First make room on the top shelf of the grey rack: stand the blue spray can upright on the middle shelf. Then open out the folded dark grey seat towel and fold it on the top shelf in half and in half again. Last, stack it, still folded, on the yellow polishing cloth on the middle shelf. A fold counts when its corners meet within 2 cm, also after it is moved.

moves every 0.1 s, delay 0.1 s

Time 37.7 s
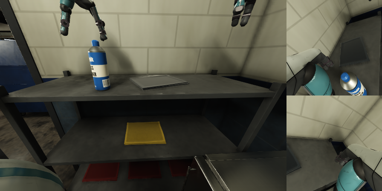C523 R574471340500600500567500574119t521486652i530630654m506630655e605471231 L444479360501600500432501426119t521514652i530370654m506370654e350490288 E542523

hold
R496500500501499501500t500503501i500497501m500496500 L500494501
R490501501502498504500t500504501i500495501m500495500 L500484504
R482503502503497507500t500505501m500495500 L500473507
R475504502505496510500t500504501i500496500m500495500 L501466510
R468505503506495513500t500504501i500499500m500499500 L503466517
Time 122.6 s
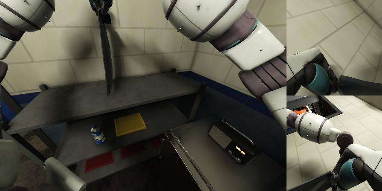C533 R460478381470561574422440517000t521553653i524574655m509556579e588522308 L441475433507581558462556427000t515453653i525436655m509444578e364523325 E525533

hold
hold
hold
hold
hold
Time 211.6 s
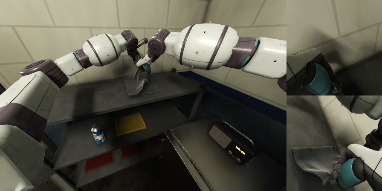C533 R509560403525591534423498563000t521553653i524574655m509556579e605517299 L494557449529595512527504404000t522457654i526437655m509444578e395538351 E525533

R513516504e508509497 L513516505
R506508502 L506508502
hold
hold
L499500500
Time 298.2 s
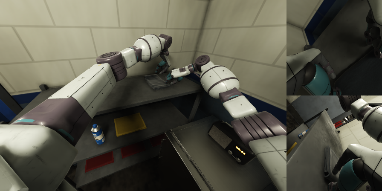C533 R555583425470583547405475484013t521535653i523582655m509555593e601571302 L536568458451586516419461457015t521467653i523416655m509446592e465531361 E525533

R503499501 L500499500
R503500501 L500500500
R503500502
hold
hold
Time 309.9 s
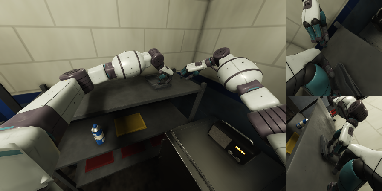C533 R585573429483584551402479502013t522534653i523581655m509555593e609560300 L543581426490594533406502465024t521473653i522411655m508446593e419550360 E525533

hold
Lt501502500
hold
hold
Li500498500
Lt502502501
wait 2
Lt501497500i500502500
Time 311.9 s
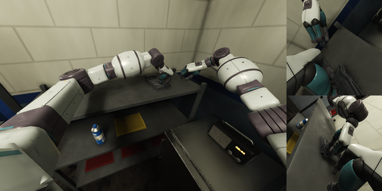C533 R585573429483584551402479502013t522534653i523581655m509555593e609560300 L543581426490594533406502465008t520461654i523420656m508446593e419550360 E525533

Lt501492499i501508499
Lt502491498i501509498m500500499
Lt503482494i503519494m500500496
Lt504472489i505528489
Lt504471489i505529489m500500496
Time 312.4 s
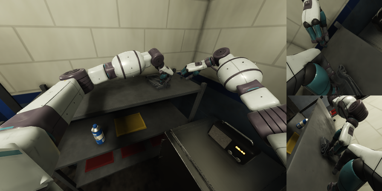C533 R585573429483584551402479502013t522534653i523581655m509555593e608560300 L543581426490594533406502465000t521455653i524426655m508446591e419550360 E525533

Lm500500496
Li504527489m500500496
Li500527488m500500496
Lt502473489m500500496
Li498527488m500500496
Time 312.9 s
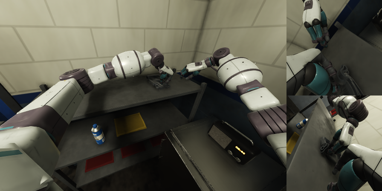C533 R585573429483584551402479502013t522534653i523581655m509555593e609560300 L543580426490594533407503464000t523453653i533429655m509445585e419550360 E525533

Li494524489m500500496
hold
Li497525489m500499497
hold
hold
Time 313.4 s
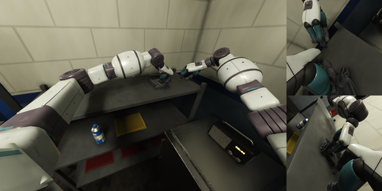C533 R585573429483584551402479502013t522534653i523581655m509555593e609560300 L543581426490594533407503465000t515452652i524429654m509445579e419550360 E525533

Lt510474490
hold
hold
hold
L501500502498498504500
L503500502496497508500
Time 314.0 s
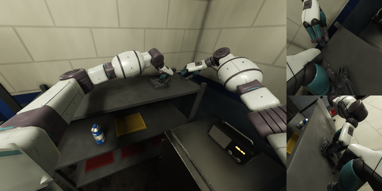C533 R585573429483584551402480502013t522534653i523581655m509555593e609560300 L543581426490594533406502465000t514452652i524429655m509444578e419550360 E525533

L506499503495495512500
L507498504494494515500i505526489
L507497503494494517500
L507497503494494517500
L507498503494493517500t510472489
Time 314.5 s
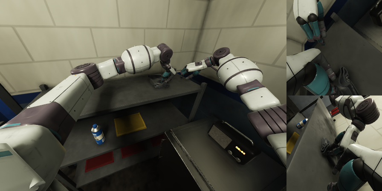C533 R585573429483584551402480502013t522534653i523581655m509555593e608560300 L544579427468592522412479458000t515453652i524430654m509444578e435543363 E525533

L507499503494493517500
L507500503494494516500i505525489
L507501503494495515500
L505501502496496512500
L504501501498497508500
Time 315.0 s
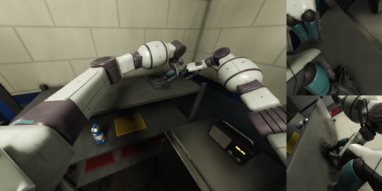C533 R585573429483584551402480502013t522534653i523581655m509555593e608560300 L546578428441580507427451453000t515454653i524431654m509444578e459536363 E525533

L501501501499498504500
hold
L499500500
hold
hold
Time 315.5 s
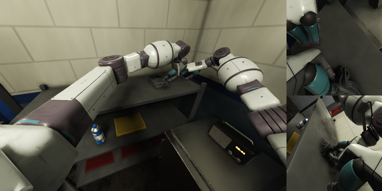C533 R585573429483584551402480502013t522534653i523581655m509555593e609560300 L547578428435576503432444452000t515454653i525431654m509444578e466535362 E525533

L501501500
hold
L500500499
hold
hold
L500500500
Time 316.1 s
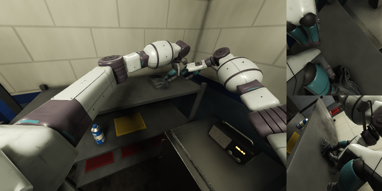C533 R585573429483584551402479502013t522534653i523581655m509555593e608560300 L547578428435576503432444452000t515454653i525431654m509444578e466535362 E525533

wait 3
L501500500t509475491i504521491m500500501
Lt507491497i501506497m500499504
L502499501t507510500i499489500m500501511
Lt506516501i497483501m500501508
Lt506517501i497482501
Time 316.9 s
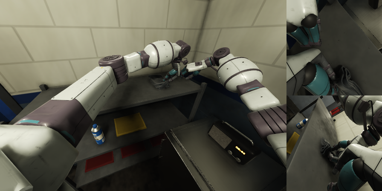C533 R585573429483584551402480502013t522534653i523581655m509555593e609560300 L547577428435576503432444452003t519459653i524426654m509445586e466535362 E525533

L501500500i498487500m500500503
L502500501t500503500i498491500
L502500501m500500503
L502500501m500500503
hold
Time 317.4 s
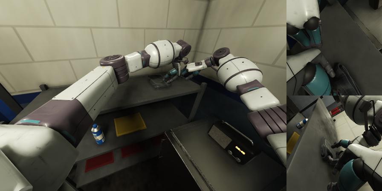C533 R585573429483584551402479502013t522534653i523581655m509555593e608560300 L548577428435576503432444452022t522471653i522411654m509446591e468535362 E525533

L501500501t500499500i499498501
L501499501
L501493501i500499501
L500487500500501500500i499500500e499490499
L498484498502502496500i500501500
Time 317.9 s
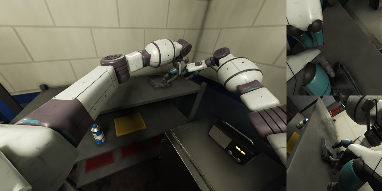C533 R585573429483584551402479502013t522534653i523581655m509555593e608560300 L548575428435576503432444452022t522470653i522410655m509446592e469534361 E525533

L497485497503503492500i501503500
L494485496504504489500i501504500
L493483495505505487500
L492483495505505486500
L493484496504504487500
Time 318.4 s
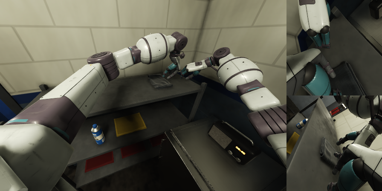C533 R585573429483584551402479502013t522534653i523581655m509555593e609560300 L547566426450585514421461454020t522470653i523413655m509446592e455532363 E525533

L495488497503503490500
L497492498502502494500
L499497499501501497500
hold
L501500500
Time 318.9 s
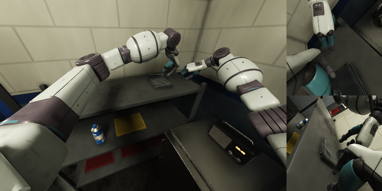C533 R585573429483584551402479502013t522534653i523581655m509555593e609560300 L545562425462590520414474456020t522470653i523414655m509446592e442533363 E525533

hold
hold
hold
L496504498501501497500
L493509496502503494500
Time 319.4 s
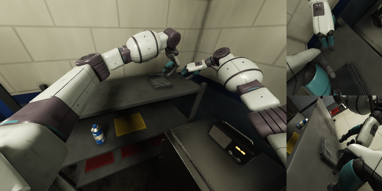C533 R585573429483584551402479502013t522534653i523581655m509555593e608560300 L545562425462590520414474456020t522470653i523414655m509446592e442533363 E525533

L487514493504504490500e462515497
L484516491505505487500
L483517491505505487500
L485517491504504488500
L490514493503503490500
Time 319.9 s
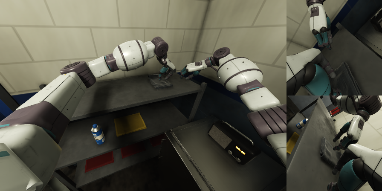C533 R585573429483584551402480502013t522534653i523581655m509555593e609560300 L540570422482594530408495462020t522470653i523414655m509446592e424542361 E525533

L494513496502503494500
L498513499501502497500
L499514500
L500514499
L500513499
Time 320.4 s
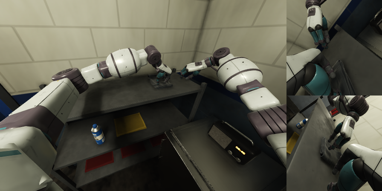C533 R585573429483584551402479502013t522534653i523581655m509555593e608560300 L537577420491594533407503464020t522470653i523414655m509446592e413549358 E525533

L500508500
hold
hold
Li499500499
L500501500
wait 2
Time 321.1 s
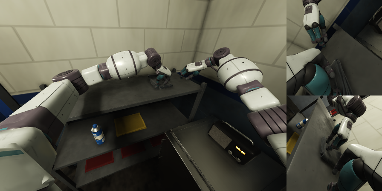C533 R585574429483584551402479502013t522534653i523581655m509555593e608560300 L538579420491594533407503465020t521470653i522414654m509445593e412551358 E525533

hold
Lt500501500
L499500500
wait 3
Lt500496500i500502500
Lt500495500i500504500
Lt500495500
Lt500495500i500504500
Lt500496500i500504500
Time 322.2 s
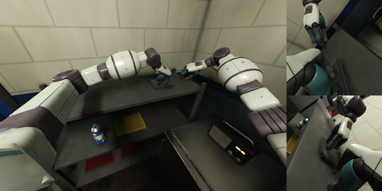C533 R585573429483584551402479502013t522534653i523581655m509555593e608560300 L537579420491594533407503465015t521466653i523416655m509445593e412551358 E525533

Lt500495500i500504500
Lt500495500i500505500
Lt501495500i501505500
Lt501495500i501505500
Lt501494500i501506500
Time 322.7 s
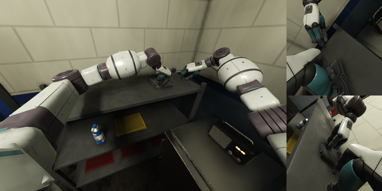C533 R585573429483584551402479502013t522534653i523581655m509555593e608560300 L537579420491594533407503465007t521460654i523421655m509445593e412551358 E525533

Lt500494500i500506500
Lt500494500i500506500
Lt500493499i501507499
Lt500492499i501508499
Lt501496499i501505499
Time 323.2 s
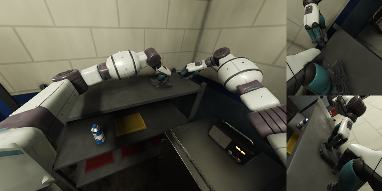C533 R585573429483584551402479502013t522534653i523581655m509555593e608560300 L537579420491594533407503465000t521455654i524426656m509445593e412551358 E525533

Lt502486495i502515495m500500498
Lt503475491i504526491m500501496
Lt504467487i506532486
Lm500500496
L499500500m500500496
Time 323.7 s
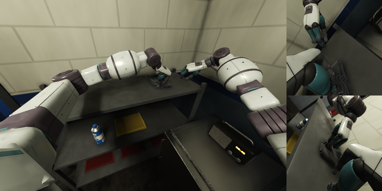C533 R585573429483584551402479502013t522534653i523581655m509555593e608560300 L537579420491594533407503464000t520452654i524429656m509446589e412551358 E525533

Lm500500496
Lm500500496
L499501500m500500496
Lm500500496
Lm500500497
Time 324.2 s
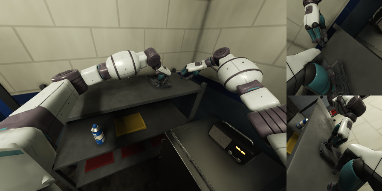C533 R585573429483584551402479502013t522534653i523581655m509555593e608560300 L537579420491594533407503464000t520452654i524429656m509446582e412551358 E525533

L499500500m500499497
hold
L499501500m500499499
L499501500
hold
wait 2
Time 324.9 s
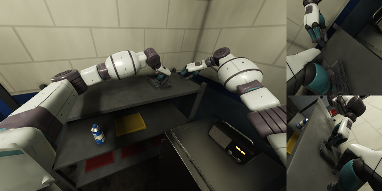C533 R585573429483584551402479502013t522534653i523581655m509555593e608560300 L536579420491594533407503464000t520452654i524429656m509445579e411551357 E525533

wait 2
L499497500
L500494500
L500492500
L500492500
L500495500
hold
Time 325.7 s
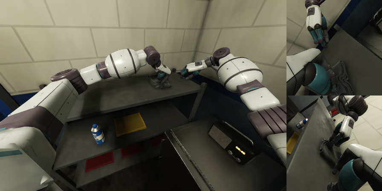C533 R585573429483584551402479502013t522534653i523581655m509555593e608560300 L536576420491594533407503464000t520452654i524429656m509445579e412550357 E525533

hold
L499500500501500498500
L498500499502500495500e488502496
L496500498503500491500
L495500498504500489500
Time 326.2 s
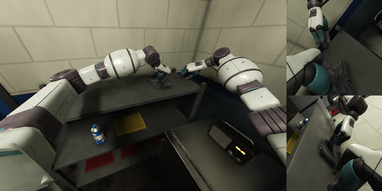C533 R585573429483584551402479502013t522534653i523581655m509555593e608560300 L536576420494594534407507464000t520452654i524429656m509445579e409550357 E525533

L495500498505500489500
L496501498504500490500
L497502499503500492500
L499501500502500494500
L500500499
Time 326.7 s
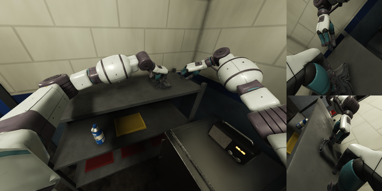C533 R585573429483584551402479502013t522534653i523581655m509555593e609560300 L535576419510591540410526465000t520451654i524429656m509445579e400555352 E525533

hold
L500500500
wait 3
L500500500t505474489i505527488m500500501
L499499500t503490495i502511495m500502504
Lt502509499i499492499m500500507
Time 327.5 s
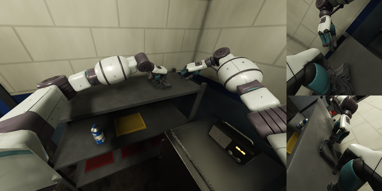C533 R585573429483584551402479502013t522534653i523581655m509555593e608560300 L535576419512590541410528465000t520451653i524429656m509445579e398556352 E525533

L498499500t502516500i499487500m500501508
L499499499t502517501i499487500
L499499499t500511501i499492500m500500503
L499498500t500503500i500498499m500500503
L498498500t500499500i500501500
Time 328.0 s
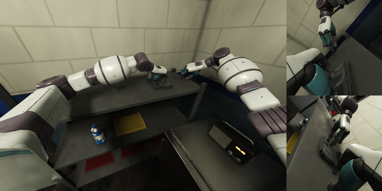C533 R585573429483584551402479502013t522534653i523581655m509555593e609560300 L534575419513590541410528465017t522468653i523416655m509446588e398556351 E525533

Lm500500503
L499498500m500500503
L499492500
L499485499
L500483499498500504500
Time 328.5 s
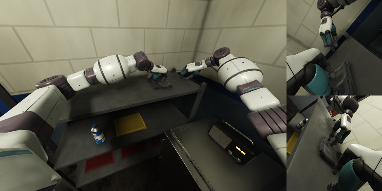C533 R585573429483584551402479502013t522534653i523581655m509555593e609560300 L533574419513590541410528466016t522468653i523416655m509446593e397555351 E525533

L501484498496500509500
L502483497495500513500e522476510
L503481497495500514500
L502483497496500512500
L500490497496500509500
